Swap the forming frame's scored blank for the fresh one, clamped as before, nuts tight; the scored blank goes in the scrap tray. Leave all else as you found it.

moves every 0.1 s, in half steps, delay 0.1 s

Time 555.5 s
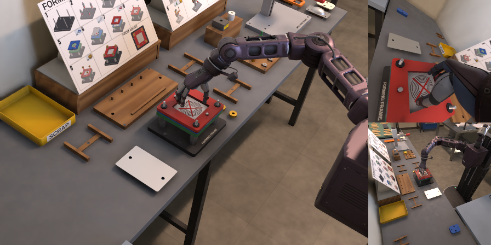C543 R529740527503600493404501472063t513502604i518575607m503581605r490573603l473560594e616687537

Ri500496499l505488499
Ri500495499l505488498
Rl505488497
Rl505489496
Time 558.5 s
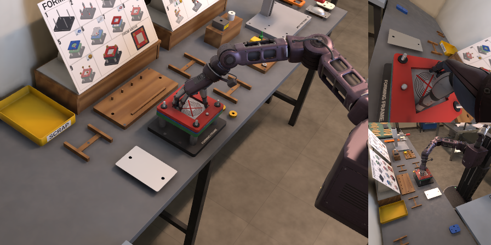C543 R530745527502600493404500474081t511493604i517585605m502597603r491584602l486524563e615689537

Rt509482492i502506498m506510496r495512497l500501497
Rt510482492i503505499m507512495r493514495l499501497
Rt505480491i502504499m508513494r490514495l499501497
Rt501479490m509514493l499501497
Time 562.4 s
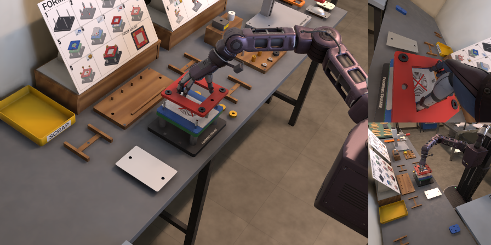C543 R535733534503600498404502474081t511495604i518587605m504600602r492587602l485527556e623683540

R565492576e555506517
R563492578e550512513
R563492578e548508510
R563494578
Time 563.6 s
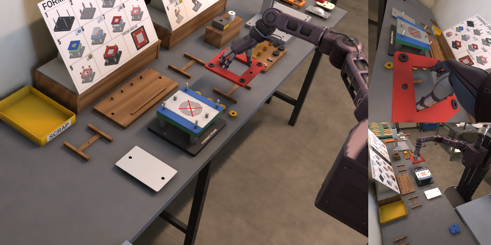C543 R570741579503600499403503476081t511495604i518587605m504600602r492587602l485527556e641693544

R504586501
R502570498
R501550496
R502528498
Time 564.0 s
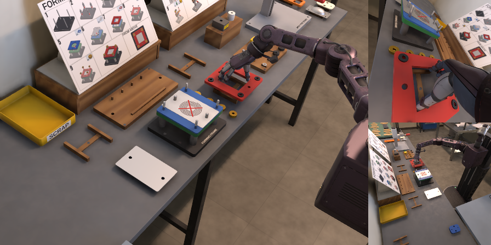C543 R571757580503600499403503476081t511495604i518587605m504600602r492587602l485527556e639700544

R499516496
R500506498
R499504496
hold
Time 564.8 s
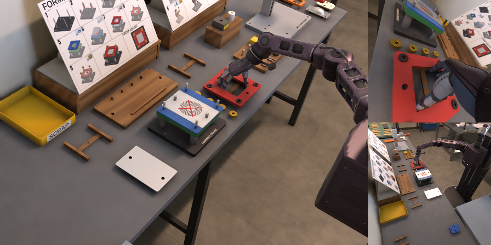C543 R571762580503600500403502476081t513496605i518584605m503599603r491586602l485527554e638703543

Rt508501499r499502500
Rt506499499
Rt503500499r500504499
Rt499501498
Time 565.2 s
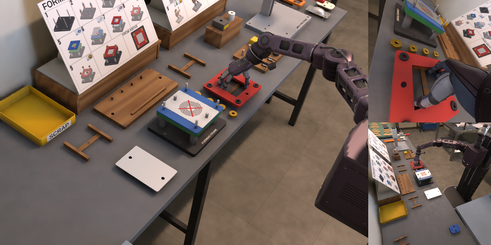C543 R571762580503600500403503476078t518499604i518581606m504598604r491585602l485528553e638703543

hold
Rt496502499
R500502498r499501500
hold
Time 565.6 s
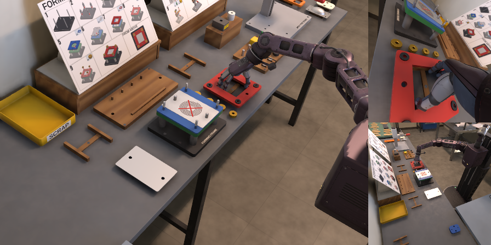C543 R571762580503600500403503476076t515501602i518581606m504598604r491587602l485528553e638703543

R500500498r499500500
hold
R500484498t499513502i500489500m500480501r499488500l498505524
R500460498l492528539
R502432498i500490500r499488500e511462505
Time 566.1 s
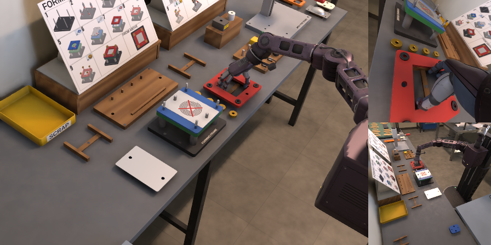C543 R571761580503600500403503476061t513507604i518575606m504587605r490580602l484528567e639701544

R501408496t500507500i500490499m500488500r499488500e513450504
R495396493t500508500i500489499m500488500r500488500
R484394484t500509500i500488500m500488500r500488500
R462410471500510498500t500508500i500490500m500488500r500488500
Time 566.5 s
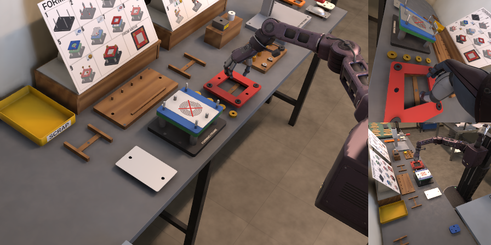C543 R571743579503600500403503476035t513518604i518562605m504570605r489565602l477556592e641692544

R437436456499528494500t500502500i500496500m500488500r500495500
R420462444499542492500t500502500i500497500m500489500r500495500e471460492
R411482440499546492500t501513496i499492498m500498499r500497500e456460488
R411492438499542492500t500502500i500498500m500497500
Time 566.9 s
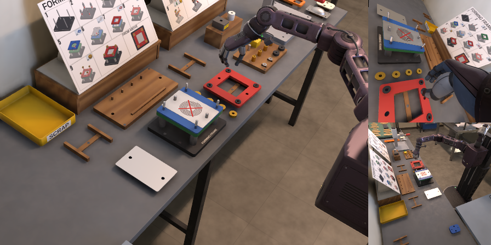C543 R558732571507600498400507496019t513524604i518555605m504556605r489556602l477556592e634684542

R411494438499542494500t502517494i499491497m500494498
R410494436499540494500t499495502i500503501m500497501
R411494438499540494500t501511496i500494498m500497499
R408494436499542494500t499490503i500505502m500502501
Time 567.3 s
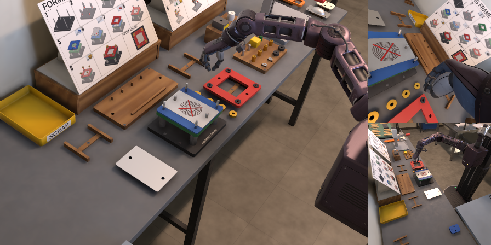C543 R540731559511599495404512524006t513533602i517550604m504552605r489554602l477556592e619678537

R411494438501542494500i500504501e402476445
R415506441501538494500
R422524450501534494500
R443546467499524496500
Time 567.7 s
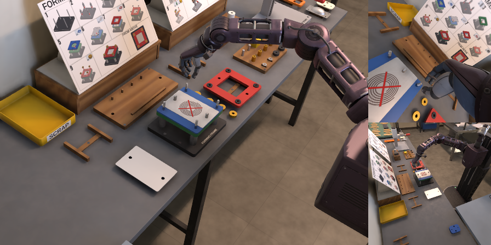C543 R522731547514599491415517549015t513526604i517553605m504554605r489554602l477556592e600677526

R468554486
R490542499
R500522500
hold
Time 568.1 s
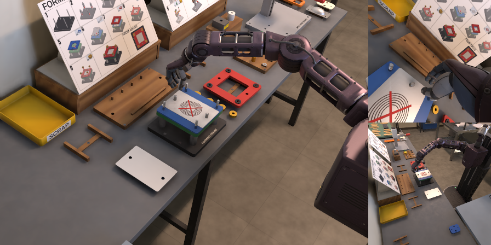C543 R516740545515598490419518556016t513525604i517553605m504554605r489554602l477556592e594683523

hold
R500498498
hold
hold
R502506498
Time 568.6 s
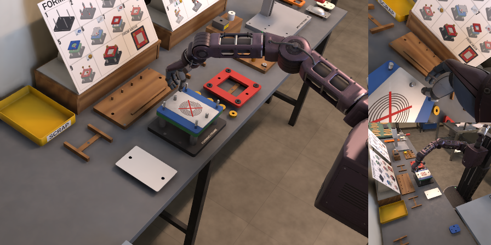C543 R516741545514598490419518556016t513525604i517553605m504554605r489554602l477556592e594683523

R502514498502502500500
R502520498
R501520496
R511512490
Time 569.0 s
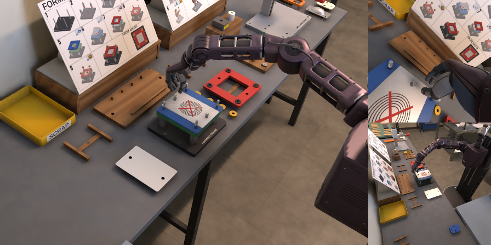C543 R516743545515598490419517557016t513525604i517553605m504554605r489554602l477556592e594684523

R518504485
R509496493
R494490503
R490466503e490490489
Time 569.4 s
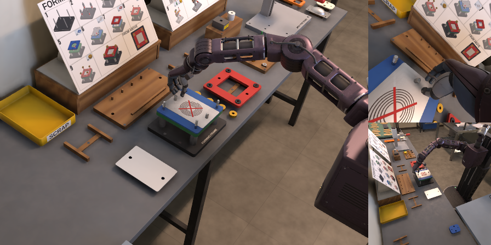C543 R518745543514599491419517557017t513525604i517554605m504555606r489554602l477556592e596683524

R496438499500496502500e501466494
R513426488507482505500
R527432478513462506500
R541454464522436511500
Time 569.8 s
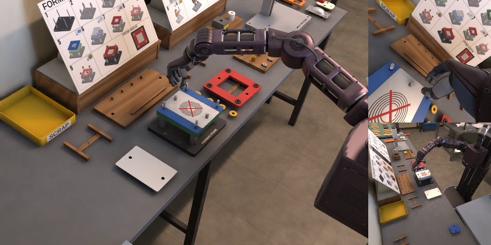C543 R518734543513599494415514550016t513525604i517554605m504554605r489554602l477556592e600675526

R552474454528416514500
R560486449532406516500e598488551
R562488449533404518500e593498544
R562488449533402518500e592510540
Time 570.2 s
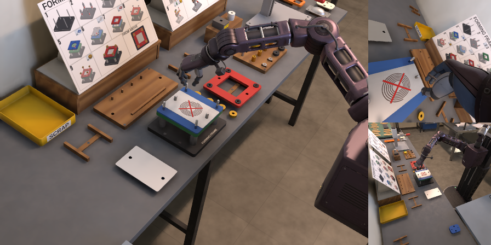C543 R527729537502599516400501505016t513525604i517554605m504554605r489554602l477556592e614671533

R564492451532402516500e584526535
R561494457532402516500e577540532
R555500462534404513500e562544524
R548508467547412504500e538524513
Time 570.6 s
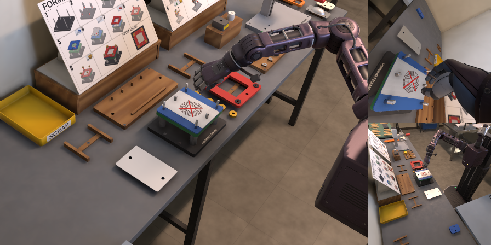C543 R539726527470590531424497435016t513525604i517554605m504554605r489554602l477556592e634677541

R542516468564424493500e510498501
R534518471575434488500e491476493
R533522475581438485500e482468488
R532526481583442485500e476468487
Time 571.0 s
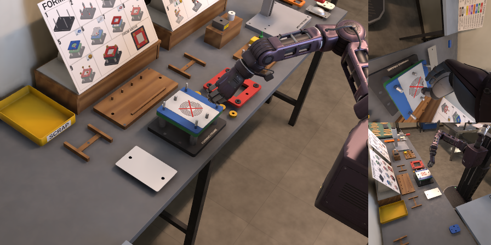C543 R547729522453574548467536413016t513525604i517554605m504554605r489554602l477556592e634674540

R530530486585442486500e472472486
R528530486585442486500e466476485
R529528488585442486500e461482483
R523528491583444487500
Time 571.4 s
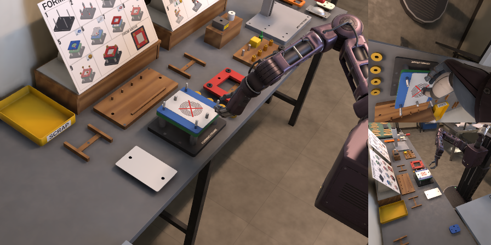C543 R552733520438549561500578437016t513525604i517554605m504554605r489554602l477556592e630670538

R516532496577450489500
R502542502553470501500
R493546507528488510500
R493532505510498511500
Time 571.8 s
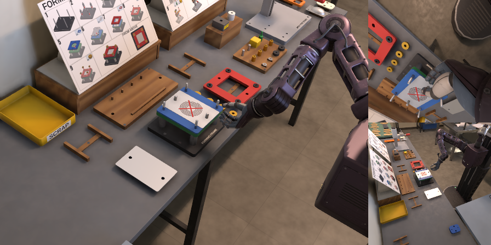C543 R554739519421523556518597486016t513525604i517554605m504554605r489554602l477556592e621671536

R496514501
R500502498
hold
hold
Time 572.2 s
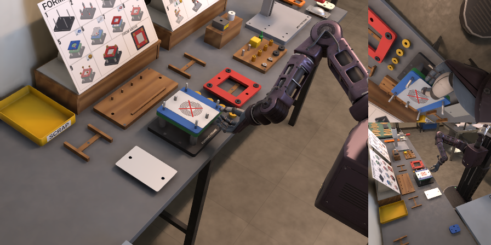C543 R553744520419517556514599490016t513525604i517554605m504554605r489554602l477556592e619676537

R496504503
R491510507500500498500
R489508508
R491502505
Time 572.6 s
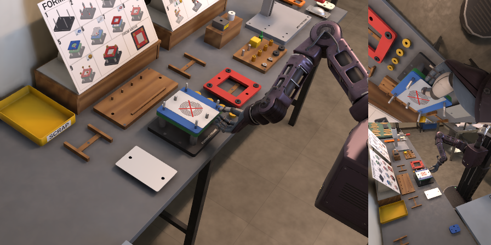C543 R552745522419518556515598490016t513525604i517554605m504554605r489554602l477556592e619677537

R492496501
R496492501e506504503
R496488501e511508507
R496488503e511508505
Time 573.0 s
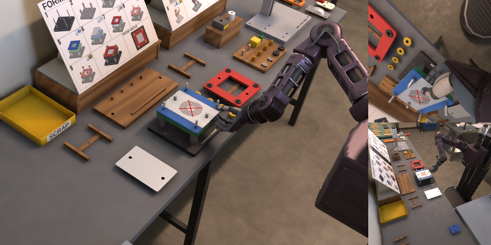C543 R551744522419518556515598490017t513525604i517554605m504554605r489554602l477556592e619677537

R494484501e508500503
R496482499m499499500e508492503
R496478499e506488499
R494480501e506488499
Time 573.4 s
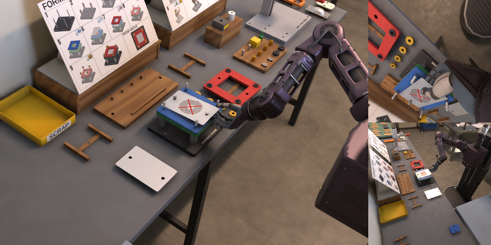C543 R551741523419518556515598490016t513525604i517554605m503554605r489554602l477556592e621677538

R492488503e502492498
R487496506
R485504508
R485504508m501500500
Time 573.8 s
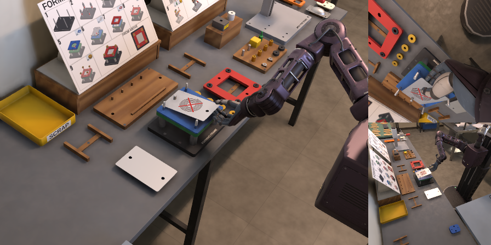C543 R548740524419518556515598490016t513525604i517554605m503554605r489554602l477556592e621675537

R491502505
hold
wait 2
Rt500505500i500496500m500495500r500495500l500495500
hold
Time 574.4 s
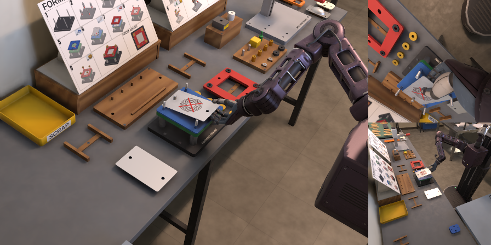C543 R547740525419518556515598490016t513525604i517554605m504554605r489554602l477556592e620676537

Rt500505500i500495500m500495500r500495500l500495500
Rt500505500i500495500m500494500r500494500l500495500
Rt500504500i500495500m500494500r500494500l500495500
Rt500504500i500495500m500494499r500494500l500495500
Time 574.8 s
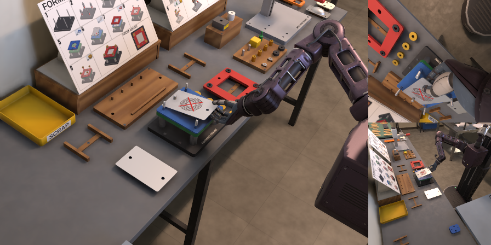C543 R547740525419518556515598490003t513531605i517547605m504547606r489547603l476549592e620676537

Rt500505500i500495500l501496500
Rt500508497i500497498r500496499l501495500
Rt502521490i499491495m500495497r501496498
Rt504532481i499485491m500491495r501494497
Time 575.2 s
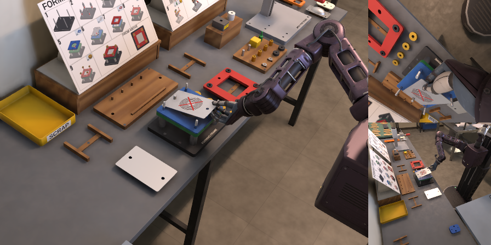C543 R547740525419518556515598490000t513533605i517544605m504544606r489543603l477543592e620676537

Rt505532480i499482490m501490494l500499500
Ri499480490r501496498l500499500
hold
Rt502530482m498490495r501498499
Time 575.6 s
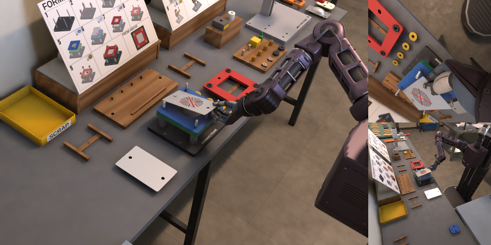C543 R547740525419518556515598490000t515537603i517545605m506543605r489540601l477541592e620676537

R500492498506500499500
R500478498516500498500
R499468496524498497500
R501466496528498498500
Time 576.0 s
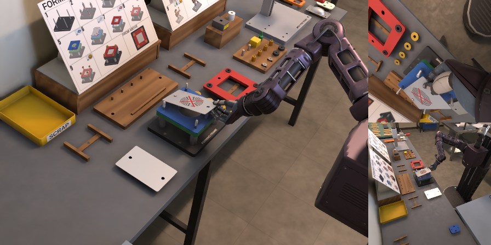C543 R547737525419515557516599497000t515536604i518545605m505543605r490540601l477541592e618673536

R499464496522500499500
R500458498512500498500
R500462498
R502478498
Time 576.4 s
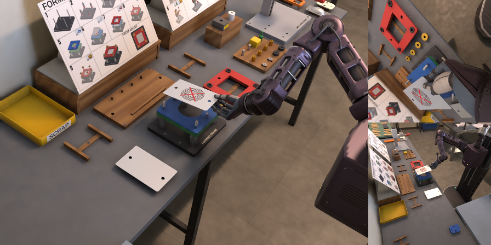C543 R547730525419509558518598509000t515536604i518545605m505543605r490540601l477541592e618668534

hold
hold
hold
B502501503
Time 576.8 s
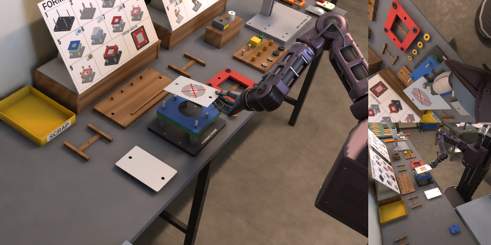C543 R547728525419509558518598509000t515536604i518545605m505543605r490540601l477541592e618668533

B507504511
B514509523
B521515536
B527519548
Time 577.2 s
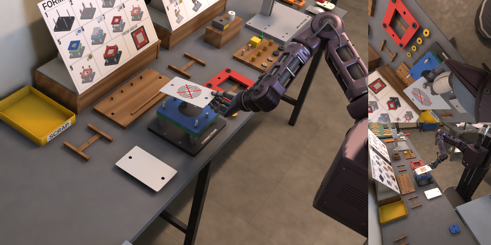C543 R539728521417509554517598510000t515536604i518545605m505543605r490540601l477541592e605668532

B533523558
B539528567
Rt501530482i498479489 B542531573
B544533579
